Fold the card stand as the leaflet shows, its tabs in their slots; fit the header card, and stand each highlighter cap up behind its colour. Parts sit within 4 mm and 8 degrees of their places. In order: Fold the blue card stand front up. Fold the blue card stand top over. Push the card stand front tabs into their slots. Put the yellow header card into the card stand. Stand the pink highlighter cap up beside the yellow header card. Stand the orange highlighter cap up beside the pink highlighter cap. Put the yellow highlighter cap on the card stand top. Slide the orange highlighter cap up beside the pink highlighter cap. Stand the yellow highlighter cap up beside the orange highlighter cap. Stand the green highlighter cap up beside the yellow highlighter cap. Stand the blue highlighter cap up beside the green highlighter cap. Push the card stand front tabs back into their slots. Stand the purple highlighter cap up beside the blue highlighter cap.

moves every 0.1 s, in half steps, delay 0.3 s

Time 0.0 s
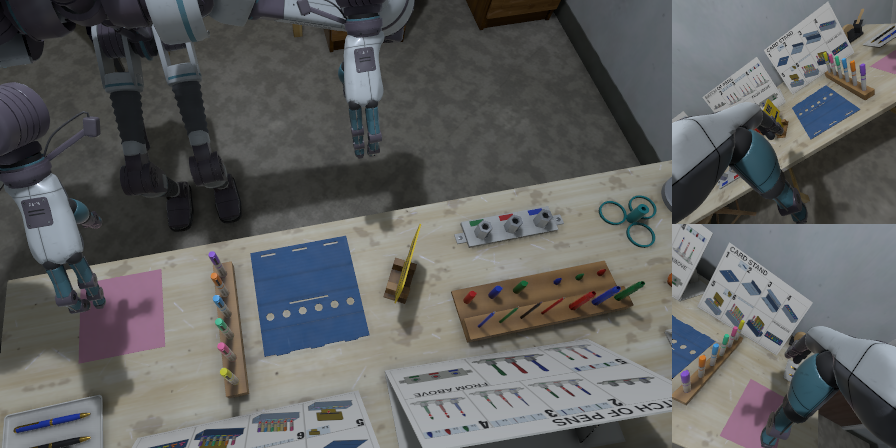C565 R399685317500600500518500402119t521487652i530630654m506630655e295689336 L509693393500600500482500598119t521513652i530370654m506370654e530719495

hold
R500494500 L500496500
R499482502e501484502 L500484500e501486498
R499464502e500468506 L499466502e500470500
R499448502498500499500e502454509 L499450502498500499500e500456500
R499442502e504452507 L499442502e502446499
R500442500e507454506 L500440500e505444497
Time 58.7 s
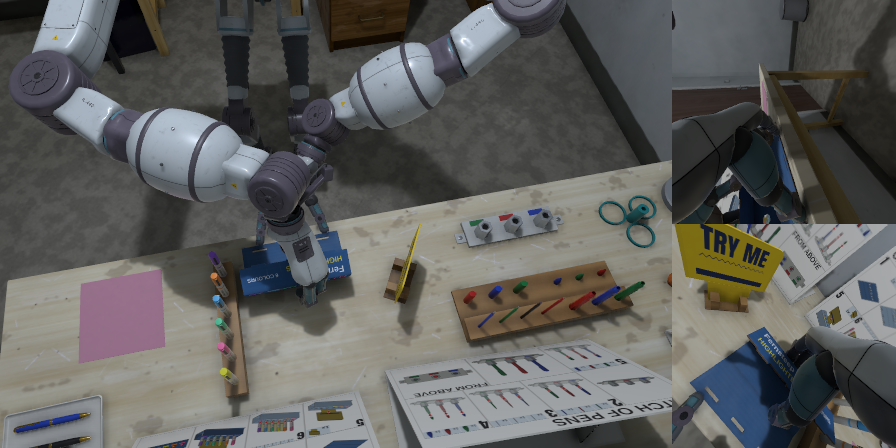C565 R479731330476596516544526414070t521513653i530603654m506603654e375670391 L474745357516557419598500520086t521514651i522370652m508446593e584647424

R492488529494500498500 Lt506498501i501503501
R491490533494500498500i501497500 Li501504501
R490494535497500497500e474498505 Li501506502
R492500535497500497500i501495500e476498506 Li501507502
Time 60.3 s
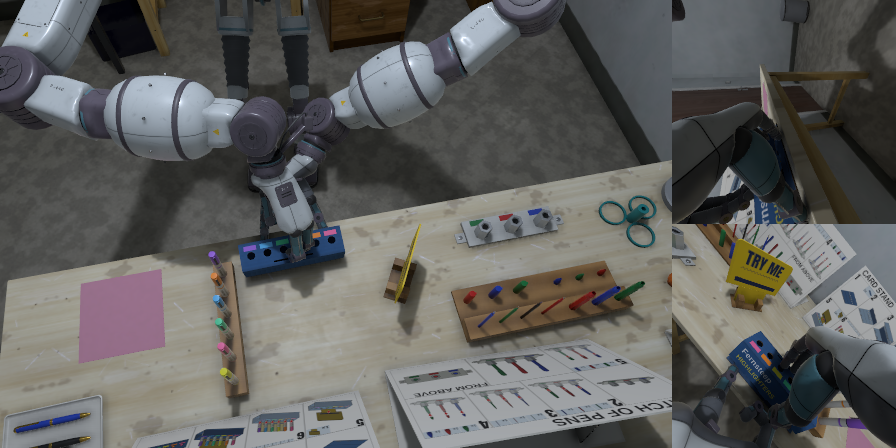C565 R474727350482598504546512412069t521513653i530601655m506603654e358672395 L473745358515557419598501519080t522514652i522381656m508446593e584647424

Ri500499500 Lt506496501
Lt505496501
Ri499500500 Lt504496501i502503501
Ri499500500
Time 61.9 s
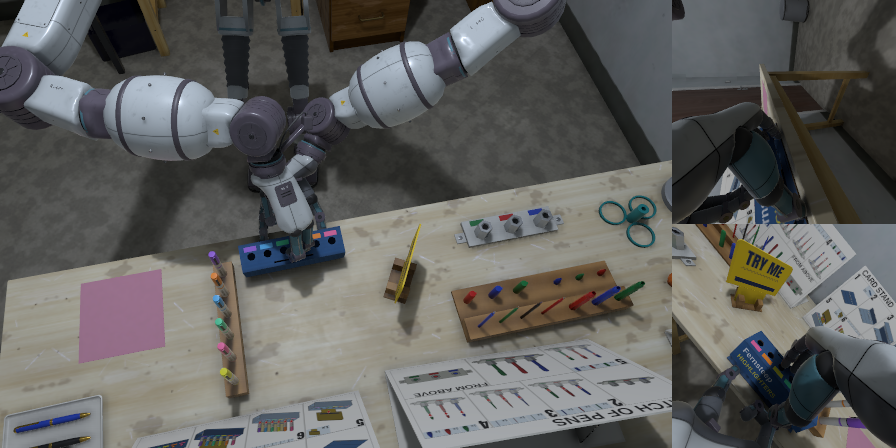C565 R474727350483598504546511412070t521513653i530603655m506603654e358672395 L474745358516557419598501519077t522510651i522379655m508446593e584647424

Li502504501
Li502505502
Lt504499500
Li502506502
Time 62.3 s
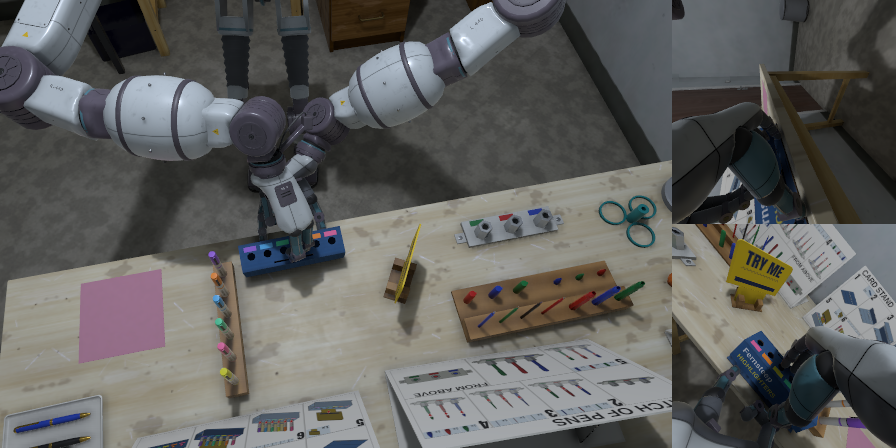C565 R474727350483598504546511412070t521513653i530603655m506603654e358672395 L474745358516557419598501520077t522510652i522379655m508446593e584647424

R499508502
R498512506
R497512510 Li501504501
R497510510
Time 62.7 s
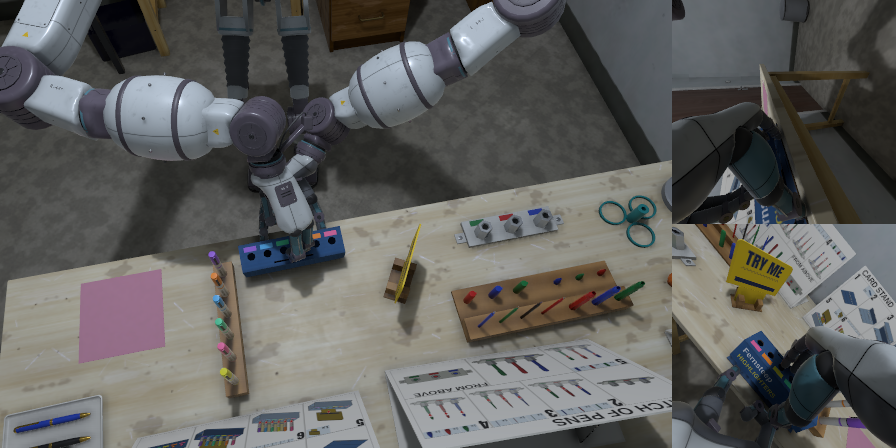C565 R474727350483598504546511412070t521513653i530603655m506603654e358672395 L474745358516557419598501519077t522510651i522380655m508446593e584647424

R498510508 Li501503500
Li502503500
Ri501496500 Li502502500
Ri501495500 Li502503501
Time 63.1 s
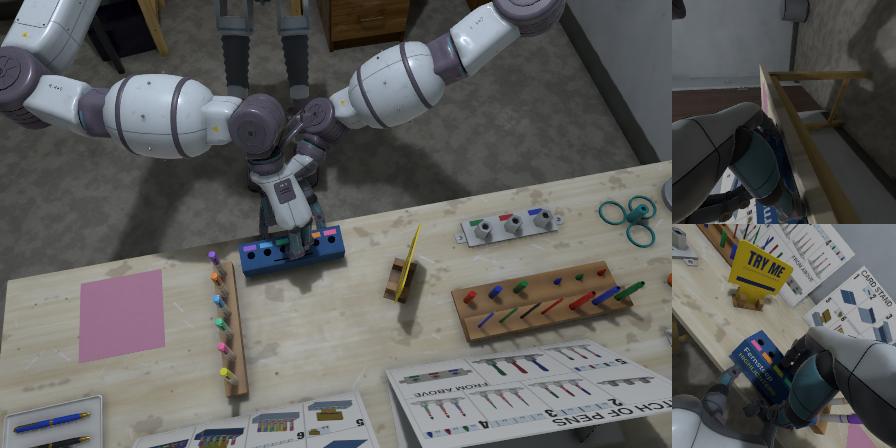C565 R473727352483599503545511412072t521513653i530606654m506603654e357673395 L474745358516557419598501519077t522510651i522380655m508446593e584647424

hold
Ri501495500 Li502504501
Ri501495501
Ri501495501 Li502505501
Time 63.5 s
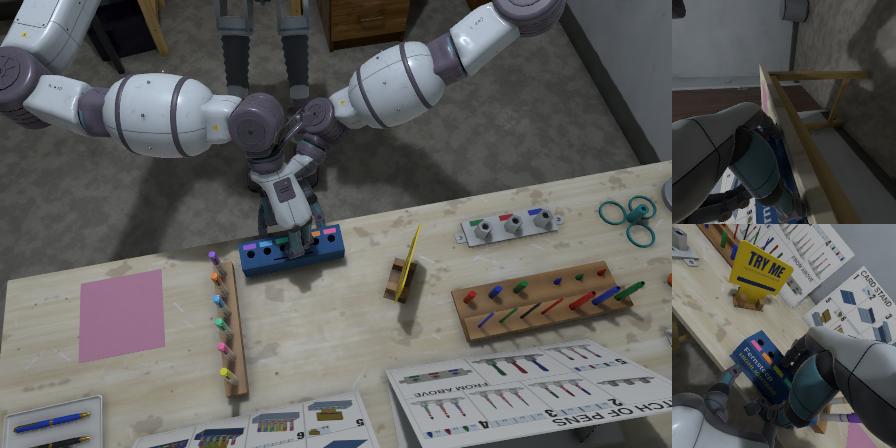C565 R473727352483599503546510412071t521513653i530605654m506603654e356673396 L474745358516557419598501519077t522510651i522380655m508446593e584647424

Ri501495501
Li502506502
hold
Li502507502
Ri500496500
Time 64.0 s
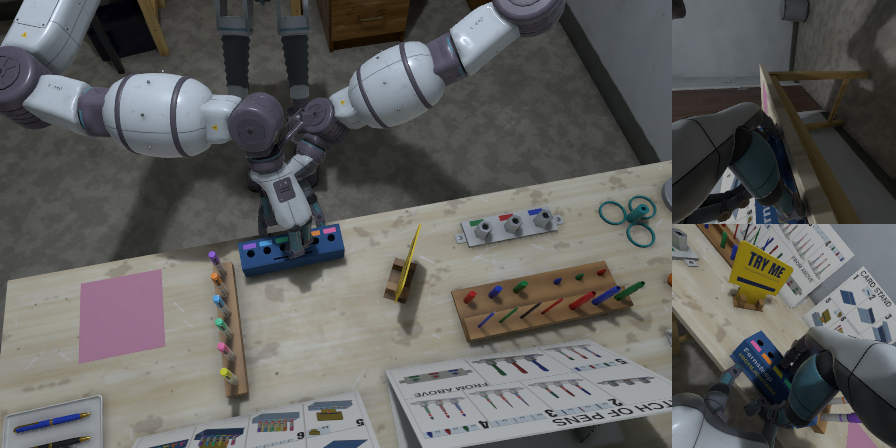C565 R473727352483599503546510412071t521513653i530604655m506603654e356673396 L474745358516557419598501519077t522510651i522380655m508446593e584647424

Li502505501
hold
Ri500496499 Li502504501
hold
hold
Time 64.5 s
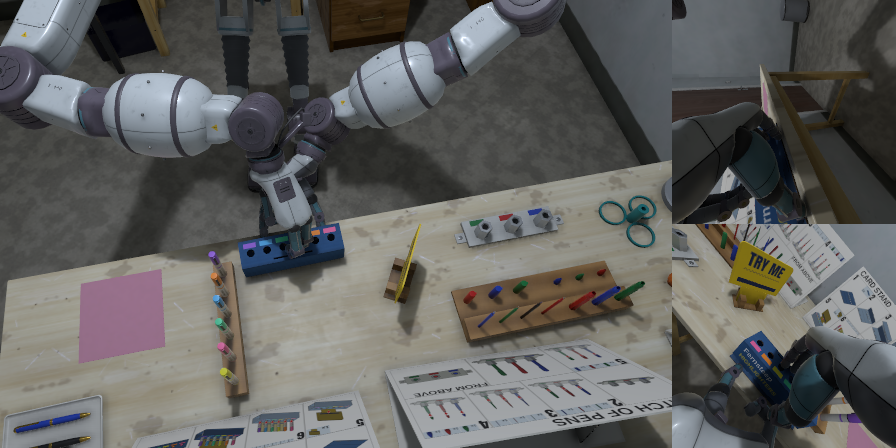C565 R473727352483599503546510412070t521513653i530603655m506603654e356673396 L473745358515557419598501519076t522510651i522381655m508446593e584648424

Ri501498500 Li502503501
hold
hold
Li502502500
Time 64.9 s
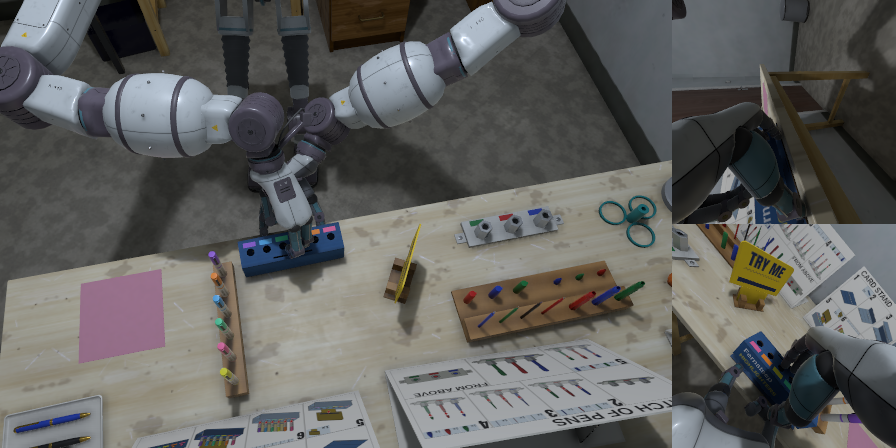C565 R473727352483599503546511412070t521513653i530602654m506603654e356673396 L474745358515557419598501519076t522510651i522381656m508446593e584647424

Ri500499501
Li502501500
hold
Li502502501
Li502503501
Ri500500501
hold
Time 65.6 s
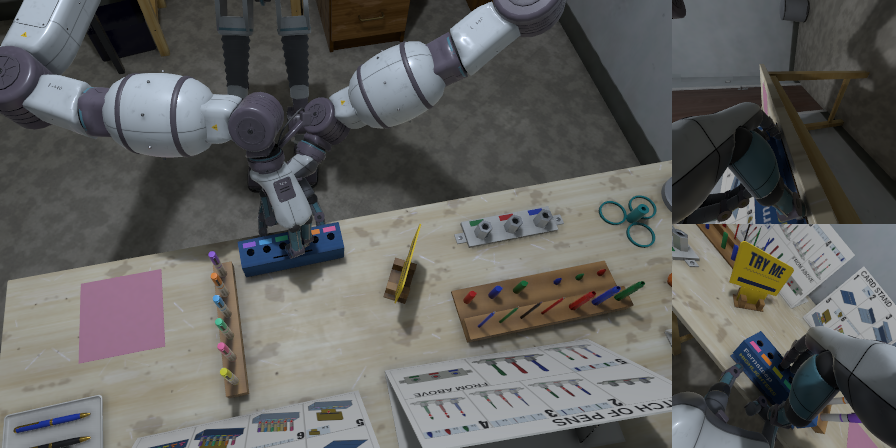C565 R473727352483599503546510412070t521513653i530602655m506603654e356673396 L474745358516557419598501519076t522510651i522380655m508446593e584647424

Ri500501500 Li502503501
hold
Li502504501
Ri501499500 Li502505501
hold
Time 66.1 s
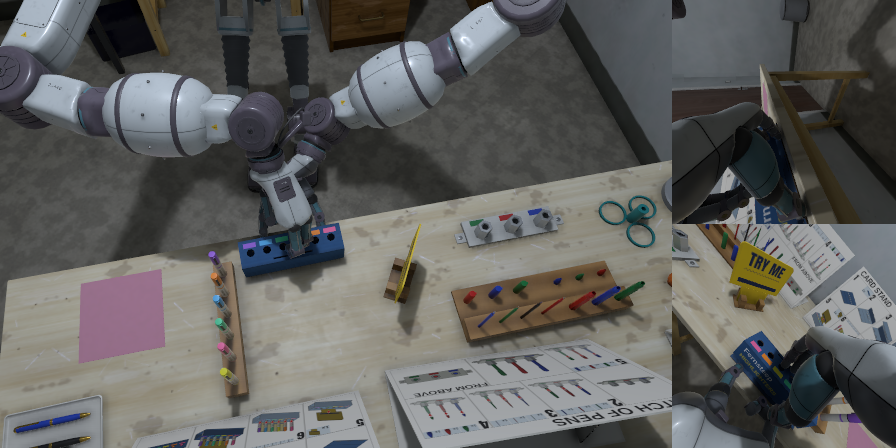C565 R473727352483599503546510412070t521513653i529603655m506603654e356673396 L474745358516557419598501519076t522510651i522380655m508446593e584647424

Ri501499500
L503508497i502506502
hold
Li502504501
Li502503500
Ri501498500 Li501502500
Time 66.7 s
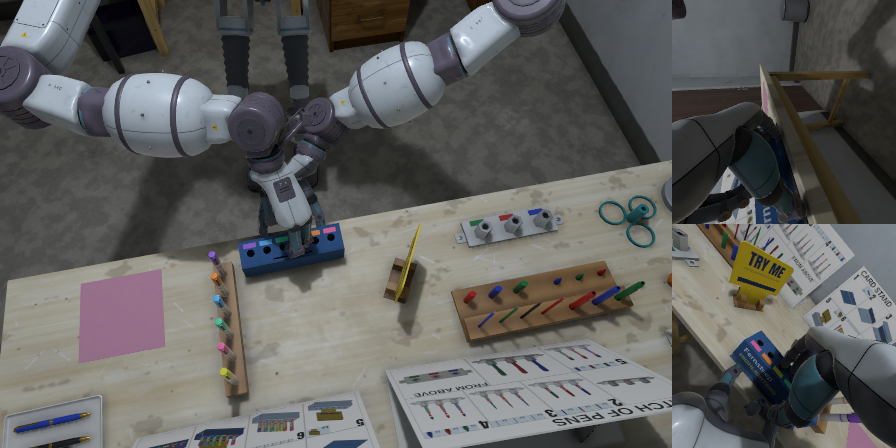C565 R473727352483599503546510412071t521513653i530604655m506603654e356673396 L474745358515557419598501519076t522510651i522381655m508446593e584648424

hold
Li501504501
hold
hold
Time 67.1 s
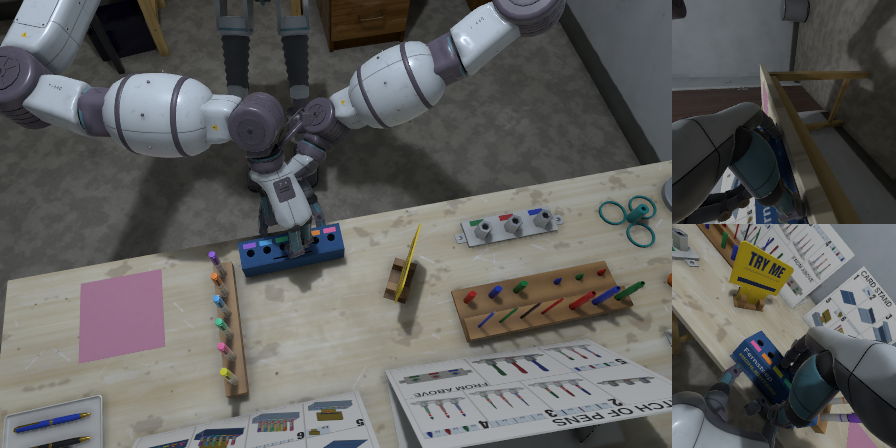C565 R473727352483599503546510412071t521513653i530604654m506603654e356673396 L474745358516557419598501519076t522510651i522381655m508446593e584647424

R501514498
R501518496
hold
Ri500499501
R500518500 Li502505501
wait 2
Li502505502
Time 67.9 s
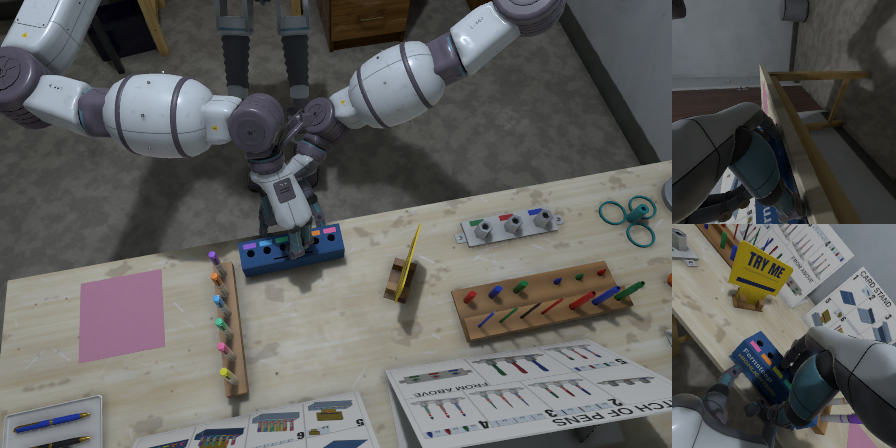C565 R473727352484599503546510412070t521513653i530602654m506603654e356673396 L474745358516557419598501519076t522510651i522381655m508446593e584647424

Ri501499500 Li502506502
Li502504501
Li502502500
Li502501500
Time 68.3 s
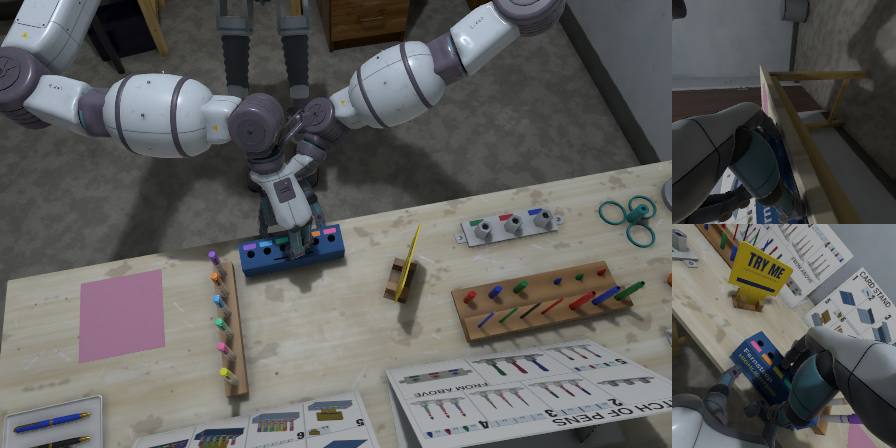C565 R473727352484599502546509412070t521513653i529603655m506603654e356673396 L474745358515557419598501519076t522510651i522381655m508446593e584647424

Ri502499501
Li502501500
hold
Ri502498500
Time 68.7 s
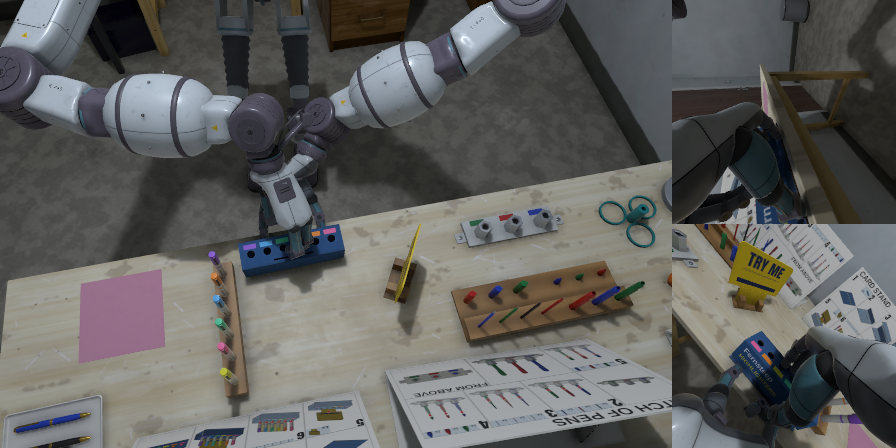C565 R473727352484599502546509412071t521513653i529603654m506603654e356673396 L474745358515557419598501519076t522510651i522381655m508446593e584647424

hold
Li501502501
Li501503501
hold
Li502504501
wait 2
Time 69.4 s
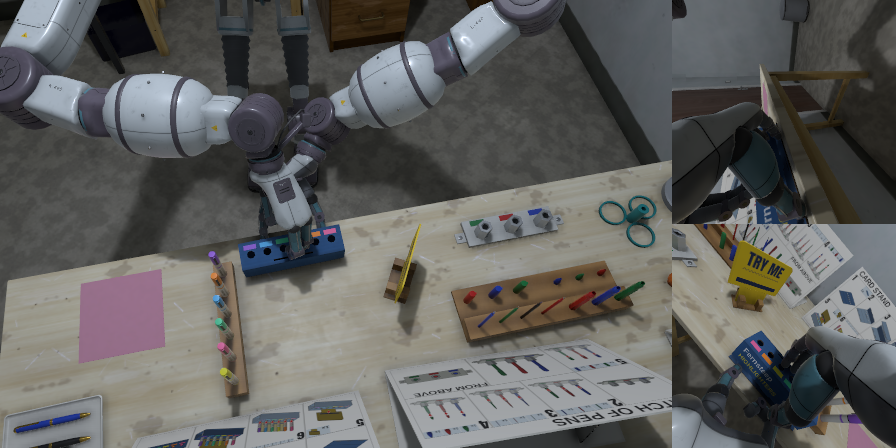C565 R473727352484599502545509411071t521513653i530603655m506603654e356673396 L474745358515557419598501519076t522510651i522381655m508446593e584647424

Ri501497500
Ri501497501
hold
hold
Li501504501
Li501505501
hold
Ri502497500
hold
hold
hold
Ri501497500
Li502505501
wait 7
Li502506501
Ri501496500
Lt501489504i500508502
Lt500487502i499505500
R499516504 L503508497t500489502i500503500
Lt500493501i500501499
R499516504i501498501 Lt501492501i501503500
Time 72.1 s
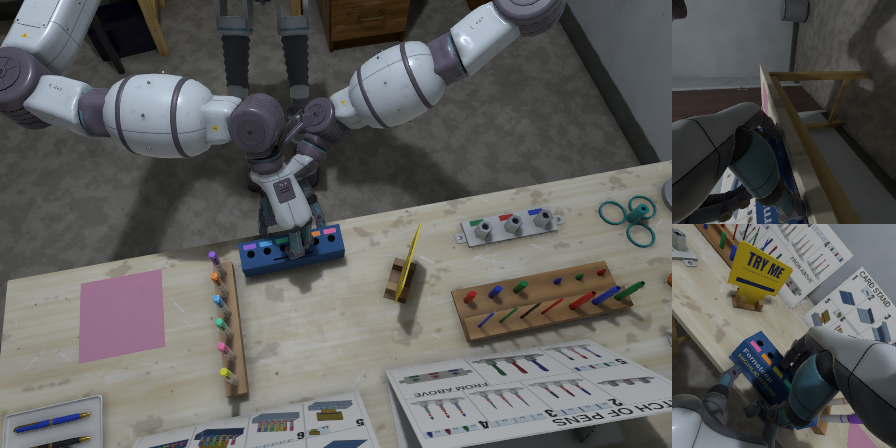C565 R473727351484599502545509411070t521513653i530603654m506603654e356673396 L473745358515557419598501519075t522510652i522382655m508446593e584648424

R499518502 L499506496
R499518502
Li501505501
Ri501499500 L501506498t501482502i501515501m500500497
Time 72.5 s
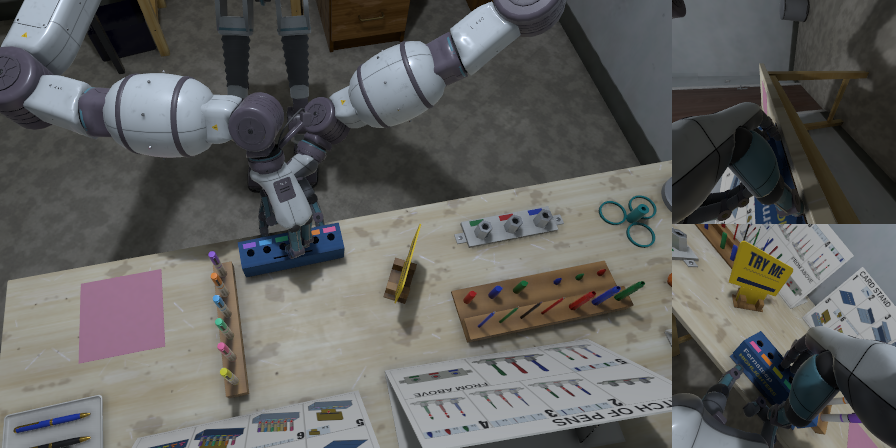C565 R473727352484599502546510411070t521513653i530602654m506603654e356673396 L474745358516557420598500520072t520507652i521383654m508446593e584648424

R500520500 Lt502473502i502524501m500501496
Lt502476501i502522500m501500496
Ri501501501 Lt503485500i502509500m501500496
Lt502498500i501496500m500500496
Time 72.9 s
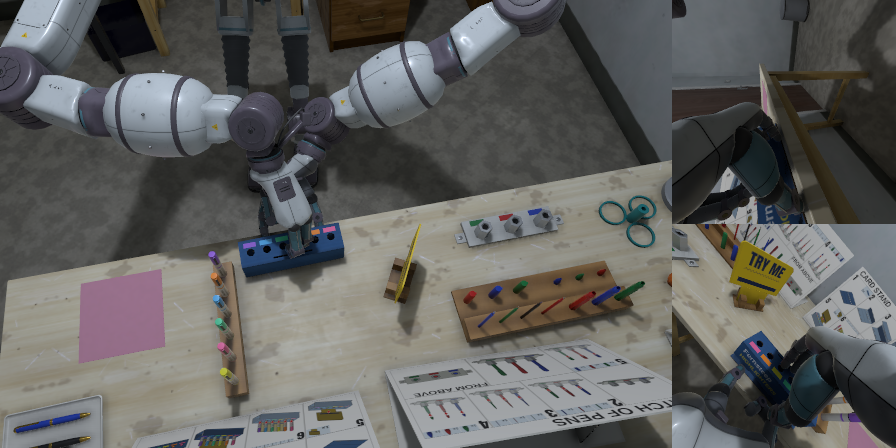C565 R473728352484599502546510412069t521513653i530601655m506603654e356674396 L474745358516557419598501520065t519502653i520387655m508446592e584648424

Ri501502501 Lt502509500i501487500m500500496
Ri501502500 Lt502513500i500483500m500500496
Ri501503500 Lt502513499m500499500
L504504495m500500504
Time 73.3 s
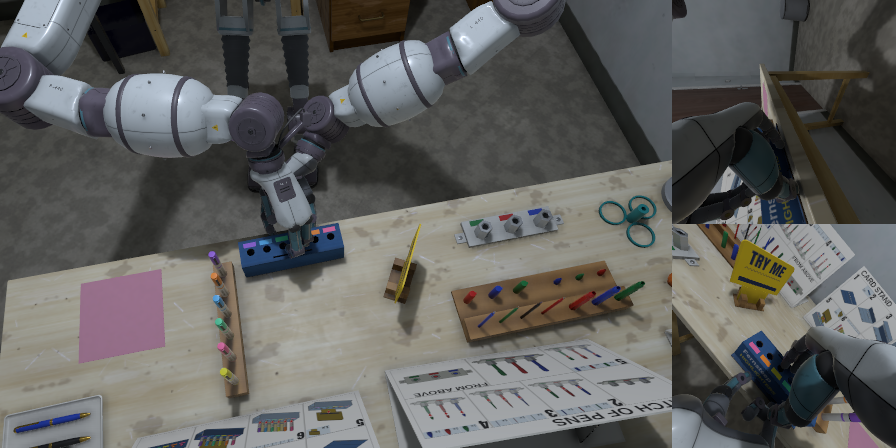C565 R473727352484599503546510412069t521513653i530601655m506603654e356674396 L474745359516557419598501520039t520485654i521403655m509446587e584648424

L504496495
Ri500503500 L502490492m500500505
L500486492
Ri501503500 L500488492m500500504
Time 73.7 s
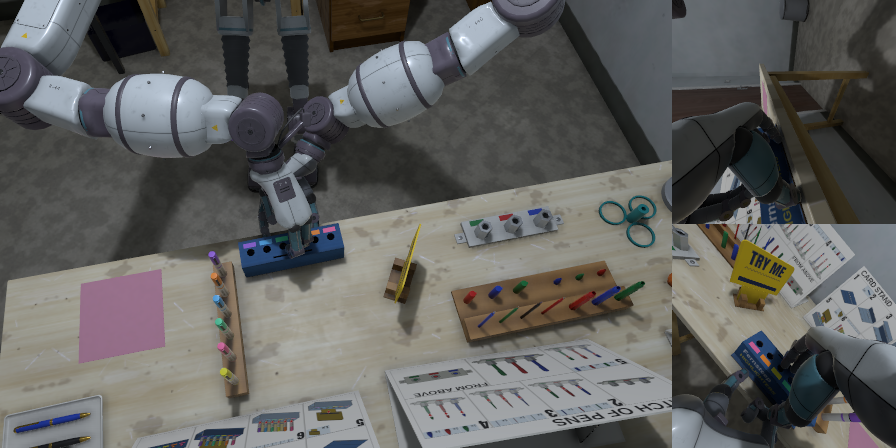C565 R473728352484599503546510412070t521513653i530602655m506603654e356674396 L473745358516557420598500520058t519495653i521387655m509446586e584648424

R501502498500500500500 L501502498
Lm500500502
hold
L500500500
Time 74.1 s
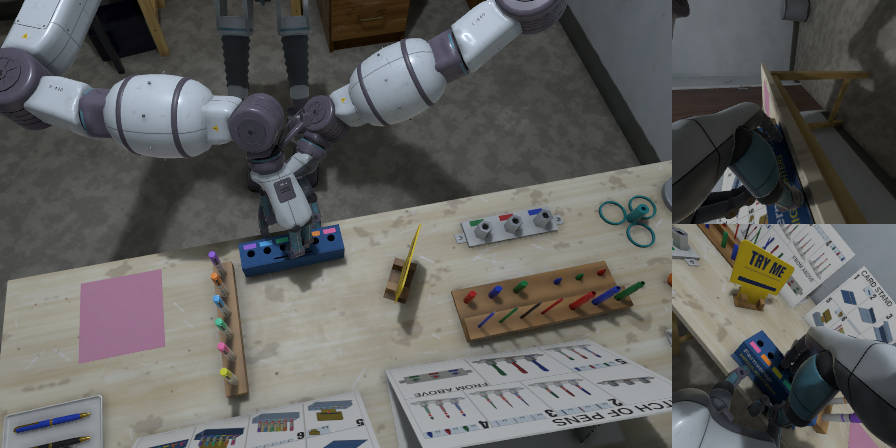C565 R473728352484599503546510412070t521513653i529603654m506603654e356674396 L474743357516557420598501520061t521498653i521386655m509446591e584645424

hold
hold
Ri500499500
L501500498
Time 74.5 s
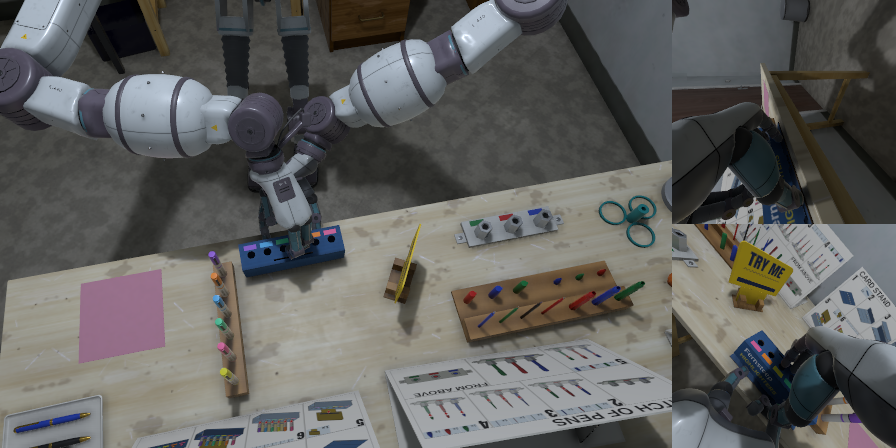C565 R473727352484599502546509411071t521513653i530605655m506603654e356674396 L474743357516557420598501520061t522498653i521386655m509446593e584646424

Ri500498500 L502496494
L503492490
R500504500
Ri500497500 L501498496
Lt499501500
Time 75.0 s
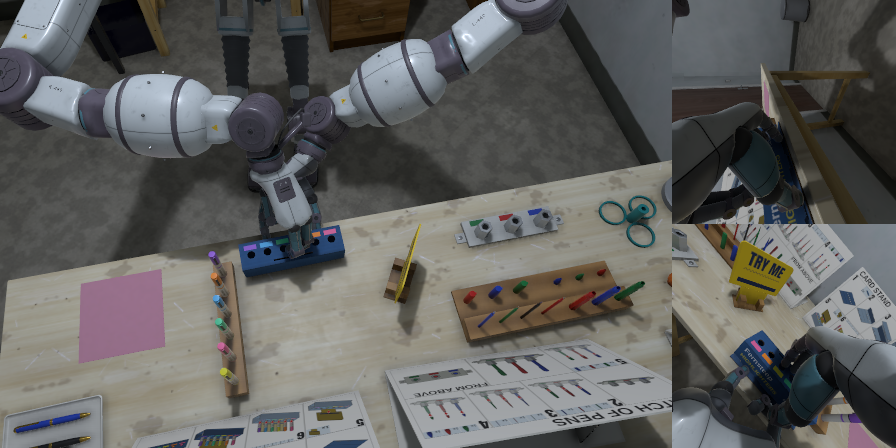C565 R473727352484599502546509411071t521513653i530605654m506603654e356674396 L474743357516557420598501520061t522498653i521386655m509446593e584646424

Ri500497501
Ri500497501 Lt499501501
hold
Ri500497500 L499500502
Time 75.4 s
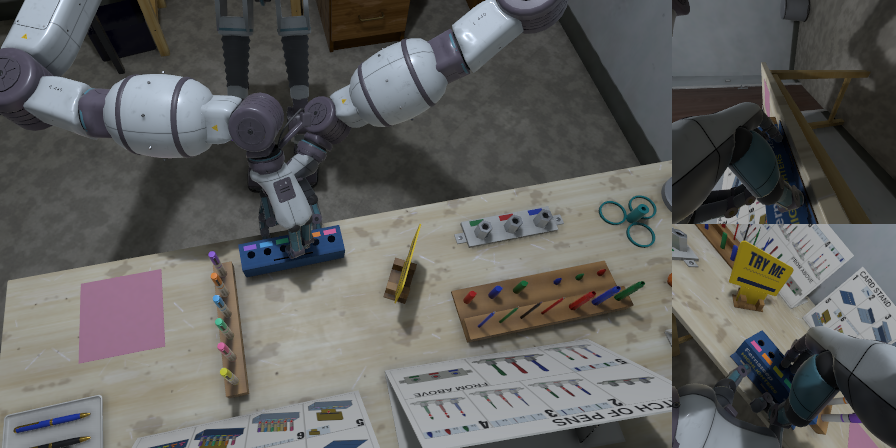C565 R473727352484599502546509411070t521513653i530604654m506603654e356674396 L474742356516557420598500520062t522498653i521386655m509446593e584645424

R499506502 L499502504m499500500
R499506504t500499500 Lt499499499
R499506504 L501502502t500499499
R499506504i500498499
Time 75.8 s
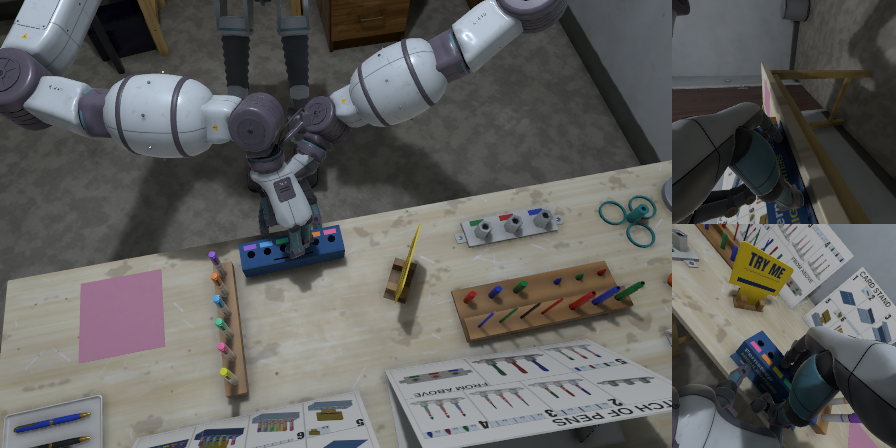C565 R473727352484599502546509412070t521513653i530603655m506603654e356674396 L474742356516557420598500520062t521499654i521386655m509446593e584645424

R499508504 L500502500m501500500
R499510504 L498504499
R497508503i501500500
hold
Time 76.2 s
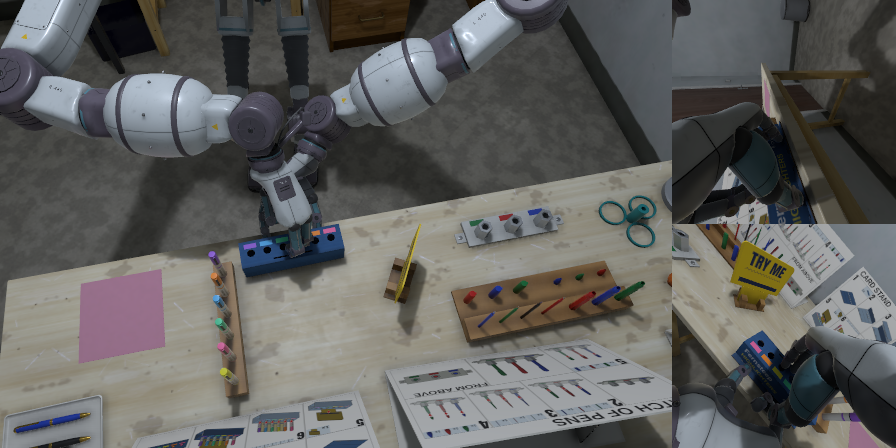C565 R473728353484599502546509412069t522513653i530602655m506603654e356674396 L474742357516557420598500520061t521498653i521386655m508446593e584645424

Ri500502500m500501501
hold
hold
hold
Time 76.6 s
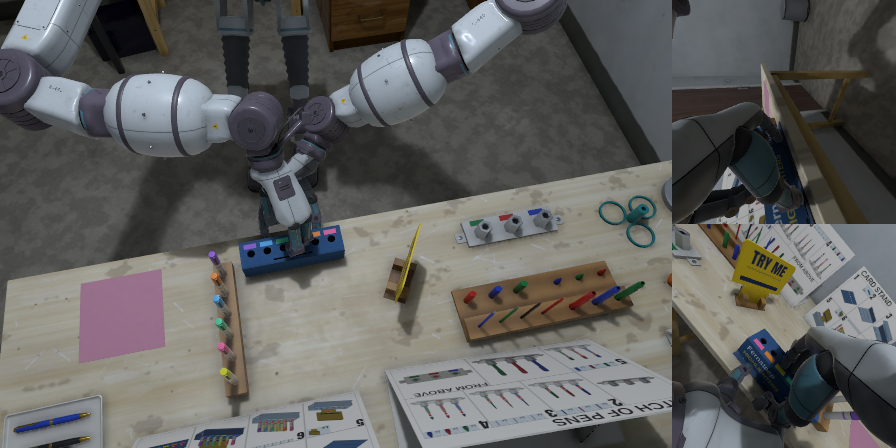C565 R473728354484599502546509412069t522513653i530602654m506603654e355674396 L474743357516557420598500520061t521498653i521386655m509446593e584645424

R500508500t499498500
R500510500 L501504498
R499510502
R499510502
hold
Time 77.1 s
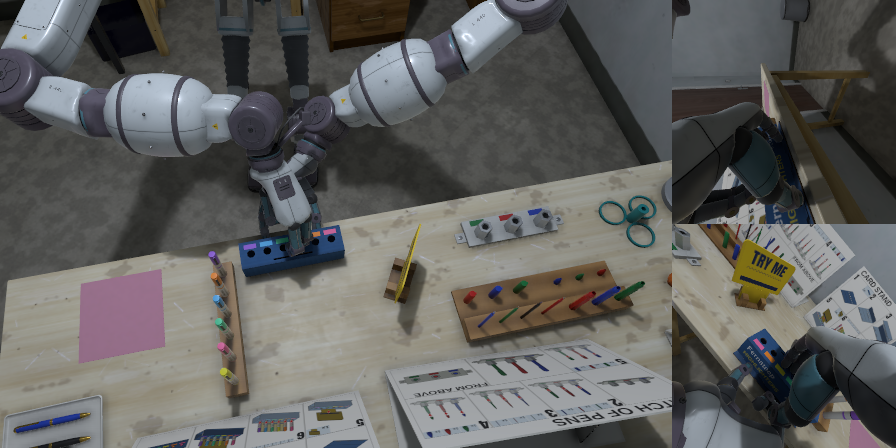C565 R473728354484599502546509412070t522513653i530603654m506603654e355674396 L474743357516557420598500520061t521498653i521386655m509446593e584645424

R499510502m500501501 L502502501
Lm499500500
hold
hold
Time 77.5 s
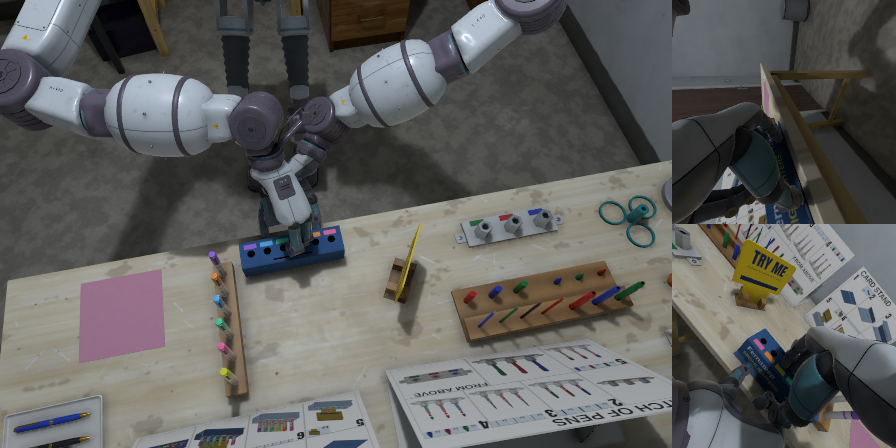C565 R473729354484599501546509411070t522513653i530603654m506603654e355675396 L474743357516557420598500520061t521498653i521386655m509446593e584646424

R498510501
R497510503
R498512506t498498500 Lm501500500
hold
Rm501500501
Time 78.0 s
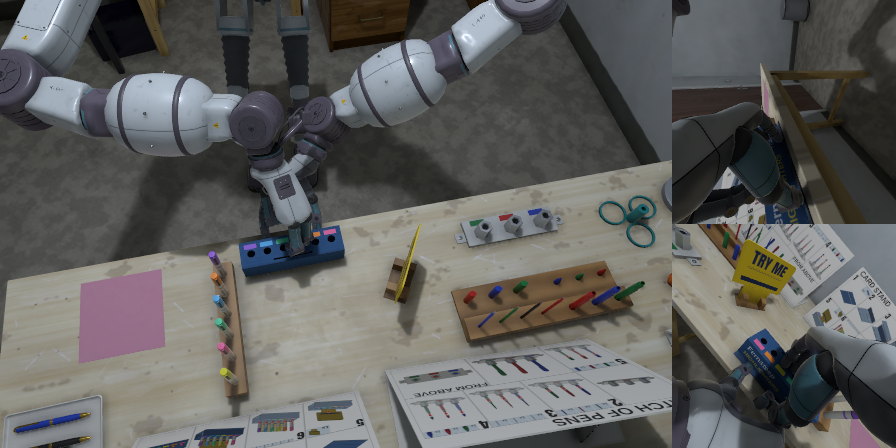C565 R473729354484599501546508411070t522513653i530603654m505604654e355675396 L474743357516557420598500520061t521498653i521386655m508446593e584646424

R498512501
hold
hold
Rt499497500m501499501 L501500498m500500499
